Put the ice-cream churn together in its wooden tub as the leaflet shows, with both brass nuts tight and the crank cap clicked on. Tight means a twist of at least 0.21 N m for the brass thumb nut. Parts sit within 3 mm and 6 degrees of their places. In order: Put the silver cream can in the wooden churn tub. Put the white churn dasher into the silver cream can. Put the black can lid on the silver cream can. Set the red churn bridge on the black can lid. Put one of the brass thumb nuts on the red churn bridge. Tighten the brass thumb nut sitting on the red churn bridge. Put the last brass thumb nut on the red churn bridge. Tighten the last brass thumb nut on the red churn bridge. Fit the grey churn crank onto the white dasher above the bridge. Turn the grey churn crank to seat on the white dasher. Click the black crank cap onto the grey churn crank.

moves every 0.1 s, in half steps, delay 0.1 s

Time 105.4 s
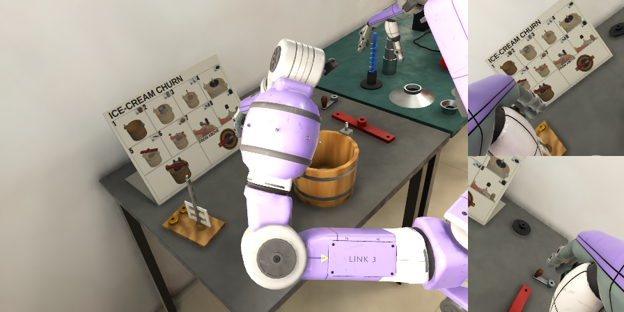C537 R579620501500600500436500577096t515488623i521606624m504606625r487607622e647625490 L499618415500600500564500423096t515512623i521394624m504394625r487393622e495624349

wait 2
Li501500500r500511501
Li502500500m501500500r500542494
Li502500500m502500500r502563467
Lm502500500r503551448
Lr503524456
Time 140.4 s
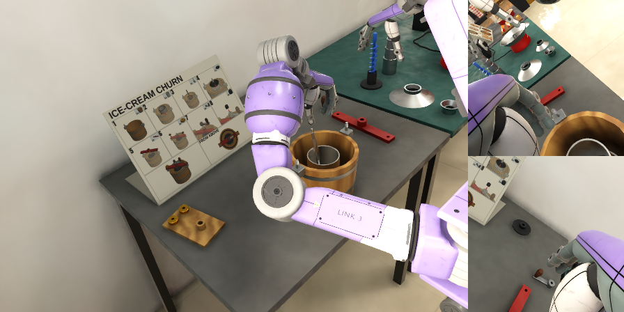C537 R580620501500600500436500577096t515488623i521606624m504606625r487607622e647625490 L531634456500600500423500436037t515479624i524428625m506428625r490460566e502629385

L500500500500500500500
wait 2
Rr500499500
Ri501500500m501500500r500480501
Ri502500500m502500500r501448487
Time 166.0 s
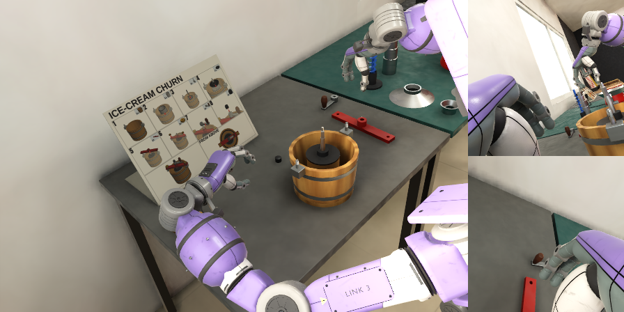C537 R567644507500600500475500597054t515513624i524581625m506581625r490540566e645620489 L484654434555567550476570433037t515479624i524428625m506428625r490460566e498662346

R521552533500526500500
R521562530501524499500
R521564530500524500500
R518564530500524500500
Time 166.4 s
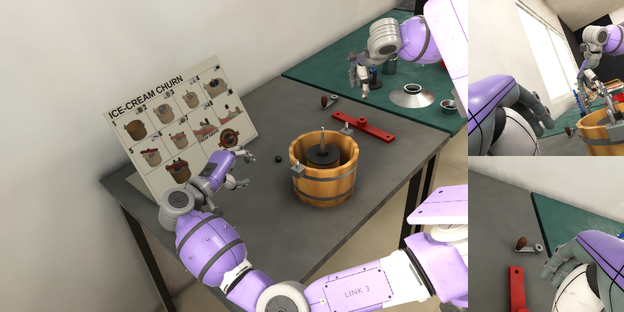C537 R572658514500600500496500600054t515512624i524581625m506581625r490540566e647626490 L484654434555567551476570433037t515479624i524428625m506428625r490460566e498662346

R518564530500526500500
R518562530501524499500
R515550525500518500500
R511536518500514500500
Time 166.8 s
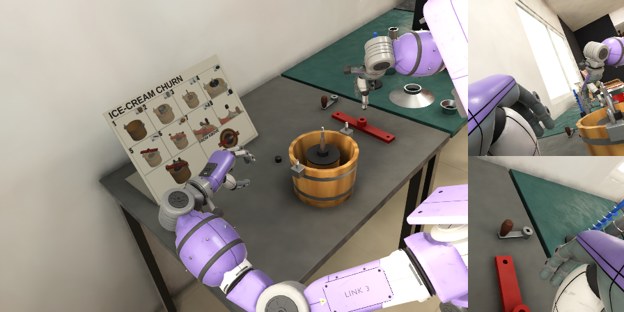C537 R576670520500600499512501599054t515512624i524581625m506581625r490540566e648632491 L484654434555567550476570433037t515479624i524428625m506428625r490460566e498662346

R505518510
hold
hold
hold
R500508497t500502500i500499500
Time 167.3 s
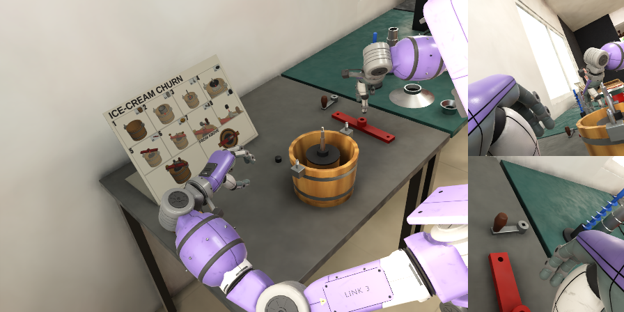C537 R576671521500600500514500599054t515512624i524581625m506581625r490540566e648633491 L484654434555567550476570433037t515479624i524428625m506428625r490460566e498662346

R500518497t500508500i500496500m500497500r500500499
R500528500500502500500t500502500i500498500m500499500r500500501
R499534501t500505500i500497500m500498500r501500500
R497536500t500498500i500500501r500500501
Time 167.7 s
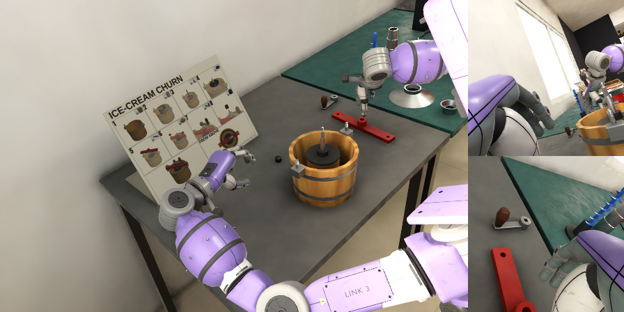C537 R576676521500600500515500599047t515517624i524579625m506580625r490540566e648635491 L484654434555567550476570433037t515479624i524428625m506428625r490460566e498662346

R499538499
R499538499i500501500
R499536499m500500501
R499528499
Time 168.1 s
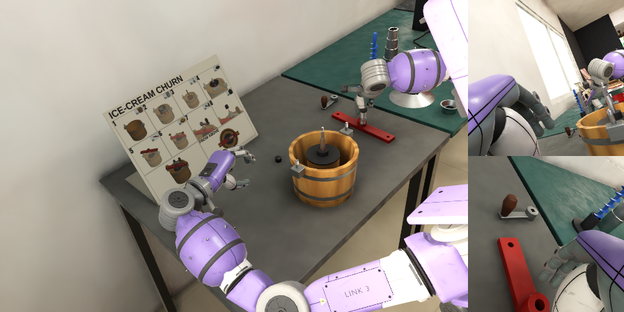C537 R576684521500600500515500599048t515515624i524579625m506579625r490540566e648638491 L484654434555567550476570433037t515479624i524428625m506428625r490460566e498662346

R501522499
hold
R500504500
hold
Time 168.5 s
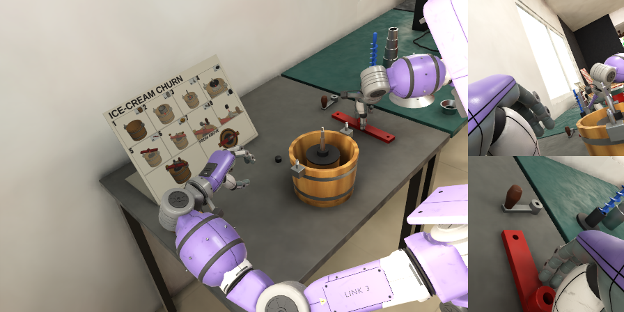C537 R576687520500600500515500599049t515515624i524579625m506579626r490540566e648640491 L484654434555567550476570433037t515479624i524428625m506428625r490460566e498662346

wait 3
Rt500505500i500494500m500494500
Rt500511500i500489500m500488500
Rt500511500i500488500m500487500
Rt500510500i500489500m500492500
Rt500502500i500495500m500494499
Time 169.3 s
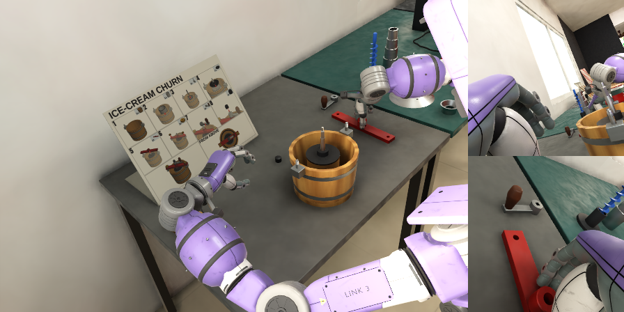C537 R576687520500600500515500599027t515525624i524568625m506568626r490540566e648640491 L484654434555567550476570433037t515479624i524428625m506428625r490460566e498662346

Rt500498500i500499500m500498499
Rt501514496i499494498m499491496r500500498
Rt503530489i498486495m499484493r500500497
Rt505539483i497481493m499480491
Rt504534485i497484494m499482492r500500497
